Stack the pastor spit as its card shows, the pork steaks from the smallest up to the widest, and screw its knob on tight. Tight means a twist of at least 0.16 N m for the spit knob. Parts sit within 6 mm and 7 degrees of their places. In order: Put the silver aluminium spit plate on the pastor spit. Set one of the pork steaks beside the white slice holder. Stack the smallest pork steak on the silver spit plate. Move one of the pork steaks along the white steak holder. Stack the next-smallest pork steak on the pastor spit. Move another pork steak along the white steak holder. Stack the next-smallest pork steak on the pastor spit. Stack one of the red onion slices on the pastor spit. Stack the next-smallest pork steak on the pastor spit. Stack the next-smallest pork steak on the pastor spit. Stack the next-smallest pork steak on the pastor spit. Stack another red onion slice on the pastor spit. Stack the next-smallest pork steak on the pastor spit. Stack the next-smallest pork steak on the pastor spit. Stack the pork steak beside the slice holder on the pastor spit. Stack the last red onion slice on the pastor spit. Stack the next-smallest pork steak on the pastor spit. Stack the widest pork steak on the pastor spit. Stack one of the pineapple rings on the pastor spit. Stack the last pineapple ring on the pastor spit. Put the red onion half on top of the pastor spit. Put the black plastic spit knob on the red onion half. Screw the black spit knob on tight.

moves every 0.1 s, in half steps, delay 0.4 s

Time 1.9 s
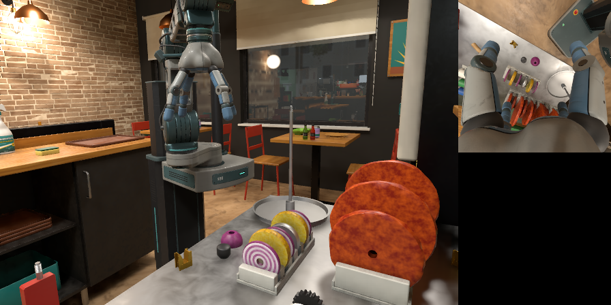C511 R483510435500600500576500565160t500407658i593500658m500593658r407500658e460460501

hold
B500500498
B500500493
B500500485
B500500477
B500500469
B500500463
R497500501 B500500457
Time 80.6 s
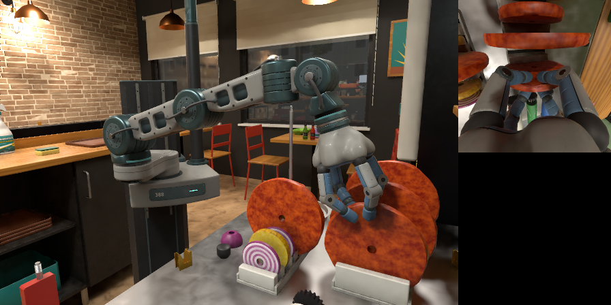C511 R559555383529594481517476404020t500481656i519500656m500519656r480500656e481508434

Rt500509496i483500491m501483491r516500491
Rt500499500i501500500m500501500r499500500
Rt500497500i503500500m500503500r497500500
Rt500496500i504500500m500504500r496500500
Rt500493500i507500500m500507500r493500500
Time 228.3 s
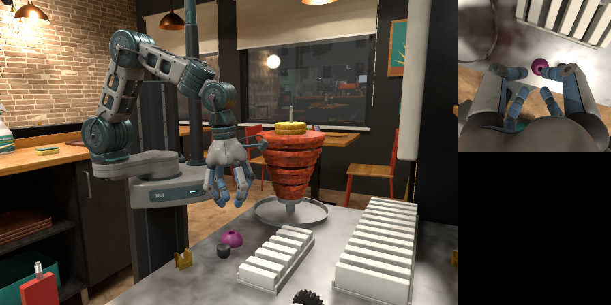C511 R498568437506600500412505453041t500470657i530500658m500530657r471500657e437469464

hold
R501520499t500488500i512500500m500512500r487500500
R501542499t500484500i517500500m500517500r483500500
R501556499
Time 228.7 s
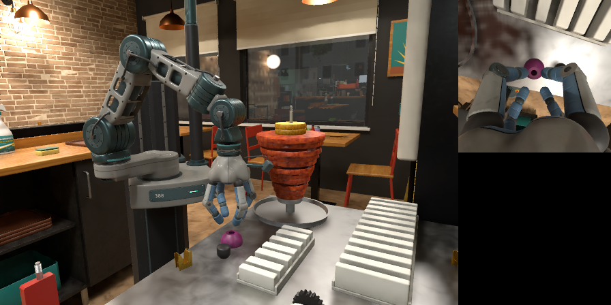C511 R498576434500600500411500455041t500470657i530500658m500530657r471500657e443473461

R500556500i508500500r492500500
R500548500t500498500
R500534500
R500518500
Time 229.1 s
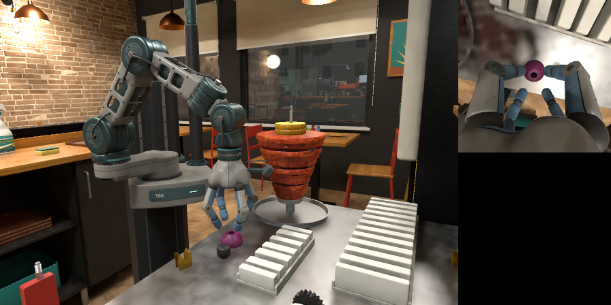C511 R498580434499600500411499455059t500460658i539500658m500538658r461500657e445474460

hold
hold
hold
Rt500505500i495500500m500495500r505500500
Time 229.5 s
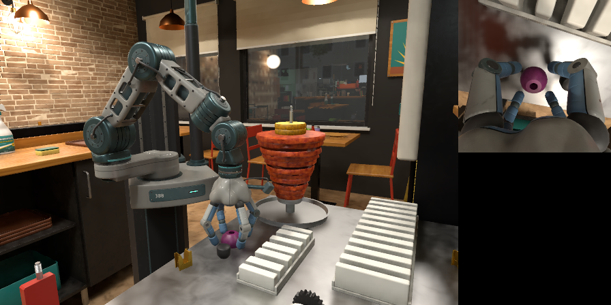C511 R498590434499600500411499455073t500454658i546500658m500546657r454500657e449478458

hold
Rt500505500i494500500m500495500
Rt500505500i494500500m500495500r505500500
Rt500505500i495500500m500495500r505500500
Rt500505500i494500500m500495500
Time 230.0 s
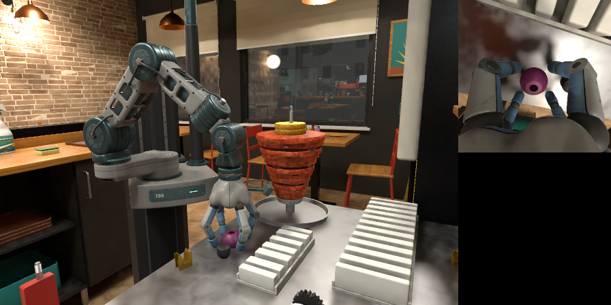C511 R498591434500600500411500455072t500455658i546500658m500546657r455500657e450478458

Rt500505500i495500500m500495500r505500500
Rt500505500i495500500m500495500r504500500
Rt500501500i495500500m500495500r501500500
Rt500506498i490500497m500491497r509500497
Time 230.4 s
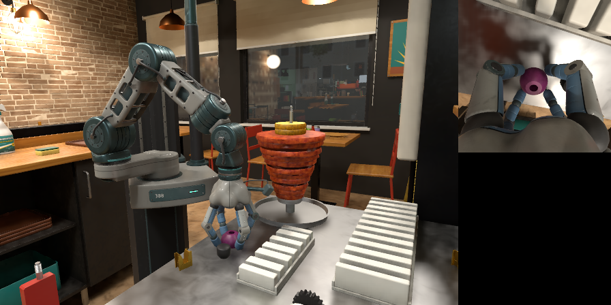C511 R498591434500600500411500455058t500462658i538500658m500539657r461500657e449478458

Rt500519492i472500487m500472488r528500488
Rt500530485i458500474m500458475r543500476
Rt500531483i455500470m500455471r545500472
Ri456500471
